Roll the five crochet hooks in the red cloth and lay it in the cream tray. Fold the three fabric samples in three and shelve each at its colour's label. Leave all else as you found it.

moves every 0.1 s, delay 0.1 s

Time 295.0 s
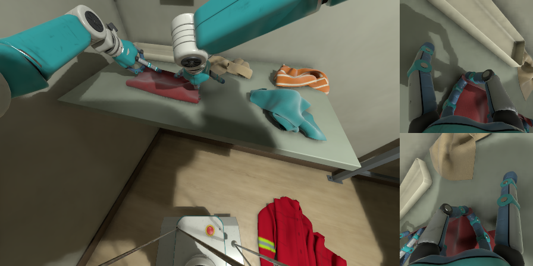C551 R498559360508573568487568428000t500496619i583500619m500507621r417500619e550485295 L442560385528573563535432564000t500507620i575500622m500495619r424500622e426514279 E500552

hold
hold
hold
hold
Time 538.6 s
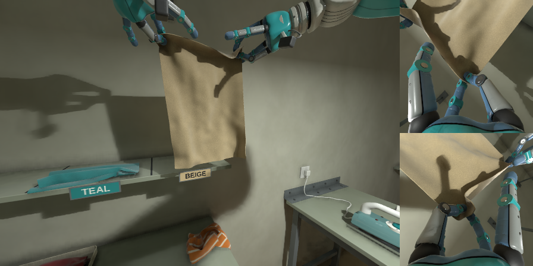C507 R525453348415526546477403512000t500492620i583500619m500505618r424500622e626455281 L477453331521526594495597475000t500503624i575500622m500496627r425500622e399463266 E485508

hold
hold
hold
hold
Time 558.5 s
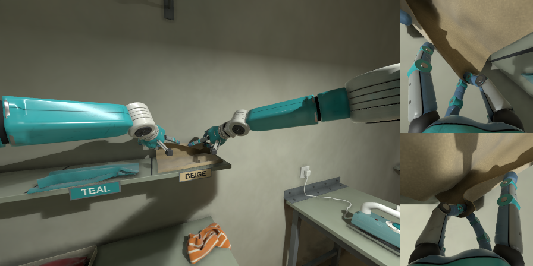C507 R505529397445547569471412537000t500492620i583500619m500505618r424500622e583488309 L458526379497548588502588453000t500502624i575500622m500496627r425500622e420496271 E485508

R504503489497491497500m500473476 L504505487496507500500
R505503490497491498500e504488500 L504506486496507500500
R504504490497491498500e507503498 L505506486496506500500
R505503490498491497500 L505506486496506500500
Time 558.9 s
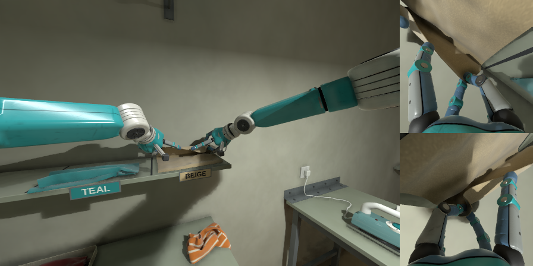C507 R507532393439552559463415537000t500492620i583500619m500505618r424500622e585481310 L460530374505553585497585448000t500502624i575500622m500496627r425500622e415497270 E485508

R505504489498490497500 L505506487497506500500
R504503489498489497500 L505505487497506501500
R504503489498489497500 L505505486496506501500
R504502489498489497500 L505505486496506501500
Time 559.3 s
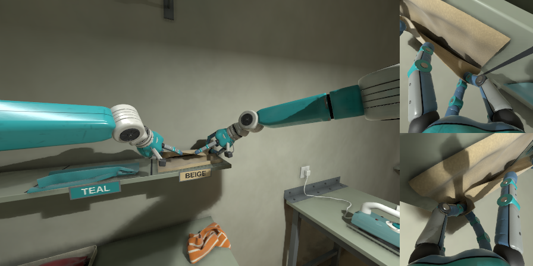C507 R508533388433557548454418533000t500492620i583500619m500505618r424500622e589486308 L462533368512557581491582444000t500502624i575500622m500496627r425500622e410497269 E485508

R504502489498489497500 L505505486496506500500
R504502488499489498500 L504504486497506500500
R505503488499489498500 L503504486497506501500
R505502488499489497500 L504504486497506501500
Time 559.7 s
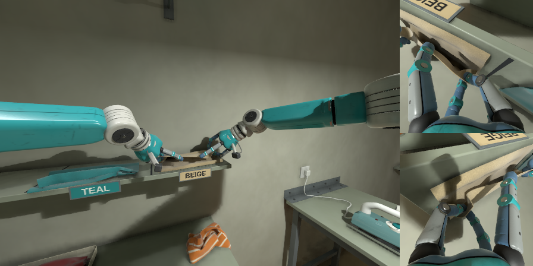C507 R510535383429561535446420527000t500492620i583500619m500505618r424500622e591491307 L464536362519561577486579441000t500502624i575500622m500496627r425500622e406498267 E485508

R504502489499489497500 L504503487497505501500
R503501491499491498500 L503502489498505501500e495497499
R502500493499493499500 L503501492e496496499
R502499496500496499500 L502499495499502500500
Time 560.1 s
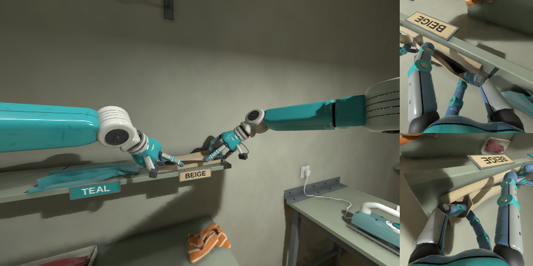C507 R511537379426564523439423519000t500492620i583500619m500505618r424500622e591493307 L466538357524564573480577439000t500502624i575500622m500496627r425500622e403497266 E485508

hold
hold
hold
hold
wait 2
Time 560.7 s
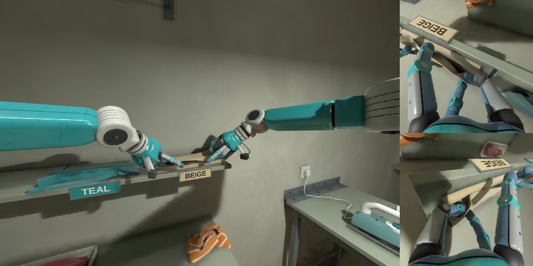C507 R512537379426564521438423518000t500492620i583500619m500505618r424500622e590493307 L466538357524565572479576439000t500502624i575500622m500496627r425500622e403497266 E485508

hold
hold
hold
hold
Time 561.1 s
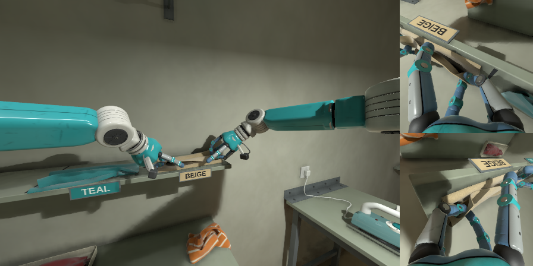C507 R512537379426564521438423518000t500492620i583500619m500505618r424500622e590493307 L466538357524565572479576439000t500502624i575500622m500496627r425500622e403497266 E485508

hold
hold
hold
hold
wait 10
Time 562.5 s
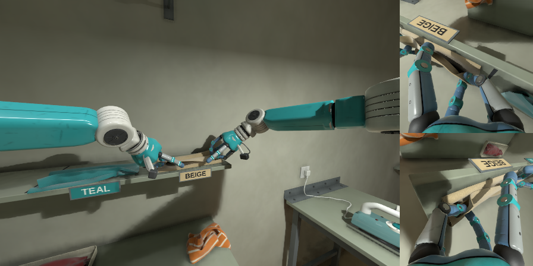C507 R512537379426564521438423518000t500492620i583500619m500505618r424500622e590493307 L466538357524565572479576439000t500502624i575500622m500496627r425500622e403497266 E485508

hold
hold
hold
hold
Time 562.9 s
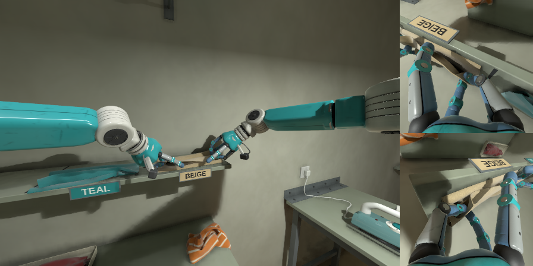C507 R512537379426564521438423518000t500492620i583500619m500505618r424500622e590493307 L466538357524565572479576439000t500502624i575500622m500496627r425500622e403497266 E485508

hold
hold
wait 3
R501499496500498500500
R501499494500497500500 L500498498500502500500
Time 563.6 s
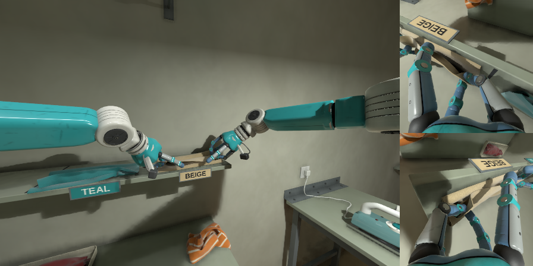C507 R512537379426564521438423518000t500492620i583500619m500505618r424500622e590493307 L466538357524565572479576439000t500502624i575500622m500496627r425500622e403497266 E485508

R502499494500496500500 L501498497500503500500
R502499495500495500500 L501498497501502500500
hold
L500499499500501500500
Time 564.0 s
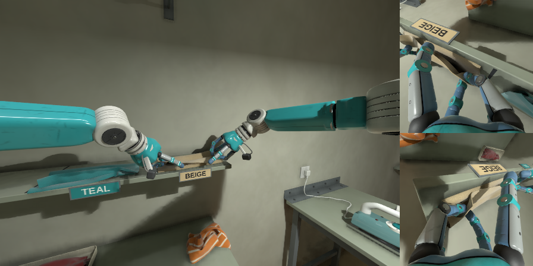C507 R512537377425564517437423514000t500492620i583500619m500505618r424500622e591494306 L466538356526564572478576439000t500502624i575500622m500496627r425500622e402496266 E485508

hold
hold
R499496499 L501496501t500471475m500546457
R497494499t500517488i504500497m500478483r496500498 L502493503t500475480i504500498m500542464r496500498
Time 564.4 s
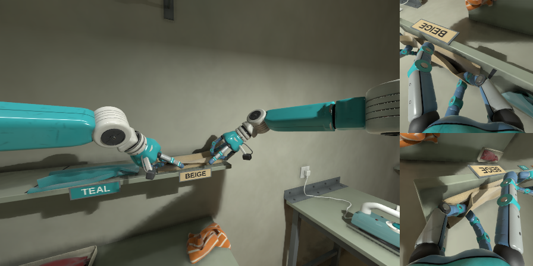C507 R512537377425564516437423514000t500492620i583500619m500505618r424500622e591494306 L466538356527564571477576440000t500502624i575500622m500496627r425500622e402496266 E485508

R496494499t500503497i507500495m500496497r489500494 L502491503t500493492i513500493m500522483r489500494
R496494499t500489502i512500491m500513504r484500491 L502492503t500515499i516500490m500497494r484500491
R497495499t500487503m500518505r486500491 Lt500518500i515500490m500482496r485500491
Rt500486503m500520505r489500492 Lt500521501i512500492m500478495r489500493
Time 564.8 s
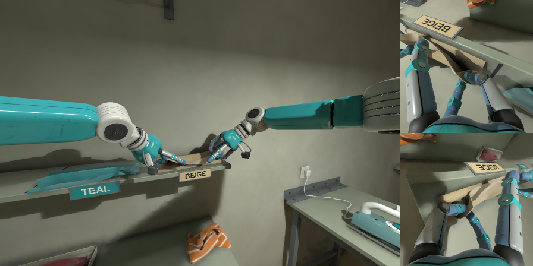C507 R511536377425564516437423514001t500490620i587500616m500505618r416500617e590493307 L467535358527565571477576440000t500505622i585500617m500495626r416500618e403495267 E485508

Rt500493502i505500495m500511503 Lm500480499r493500494
Rt500498500m500504501 Lt500504500m500491500
Lt500499500m500499501r497500497
Ri502500498r497500497
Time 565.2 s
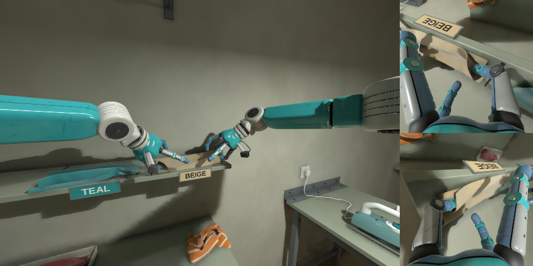C507 R510535377425564516437423514032t500477623i594500611m500522623r407500612e589493307 L467535358527565571477576440035t500524623i596500609m500476622r407500611e403495267 E485508

Ri502500498r497500497 L500498499m500502501
R501498499i502500498 L499498499
R505498500 L496498497
R510498501i502500498 L493498494
R516498501i504500496 L490498489
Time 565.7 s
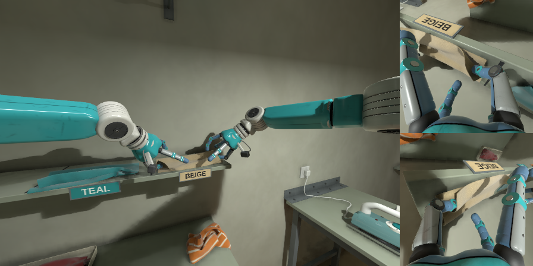C507 R511535377425564516437423514031t500478623i592500612m500522623r408500612e590493307 L466535358527565571477576440031t500522623i596500609m500478623r407500611e403495266 E485508

R521497500e513496496 L488498486
R523497497 L489497483
R522496493 L492496482
R521496489 L495495481
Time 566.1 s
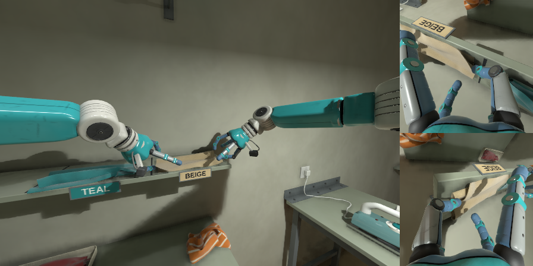C507 R519535377425564517437423514031t500478623i592500612m500522623r408500612e595492305 L461535353527564571477576440031t500522623i596500609m500478623r407500611e396495263 E485508

R520495487 L497494480
R516496483 L497494478
R511496481 L498496476
R509497480500501500500 L498496476
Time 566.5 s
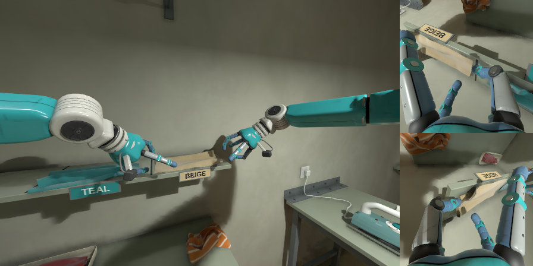C507 R527533372425564517437423514031t500478623i592500612m500522623r408500612e605491301 L459533344527564572477576440031t500522623i596500609m500478623r407500611e390495259 E485508

R508497480500502500500t500499500 L499495476m500499500
R508498479500504500500 L498496477e488498491
R508498479500505499500t500498500m500501500e520488487 L498497477t500501500m500498500
R508497479500506499500e520484486 L498496476
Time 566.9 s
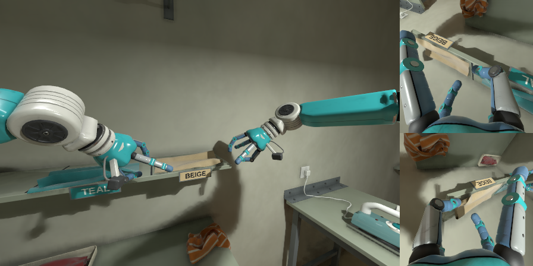C507 R531533364426564519438423516031t500478623i592500612m500522623r408500612e614488296 L458532334527564572477576440031t500522623i596500609m500478623r407500611e384496255 E485508

R507496479500507500500t500498500m500503500e518483487 L498496476t500502500m500498500
R507498478500508500500m500502500e517486486 L499496476t500502500
R507498478500509500500t500498500m500503500e515485487 L499495476t500503500m500498500
R507498478500510500500e514482487 L500496476m500498500
